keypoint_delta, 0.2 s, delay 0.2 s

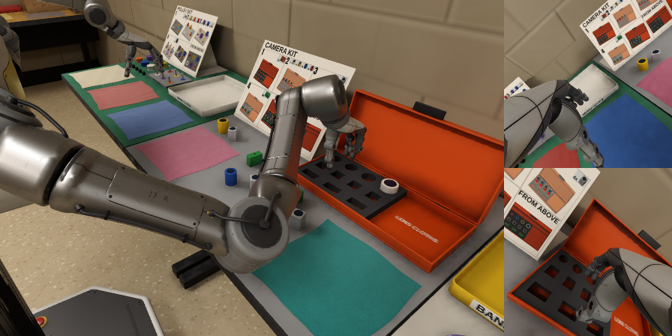R 227 478 758, 1 100 1, 78 -2 63, 65, tips 12 10 134, 26 91 136, 6 91 135, -11 43 71. L -389 406 1229, 0 100 0, -85 0 -53, 104, tips 9 10 133, 25 -112 135, 6 -113 135, -11 -113 131. Base. Camera 585, 0 56 83, 100 0 0

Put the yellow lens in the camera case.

R416496538504499496489502499t500501500i500500500m500500500r500500500 L500500500500500500500500500 B500500500
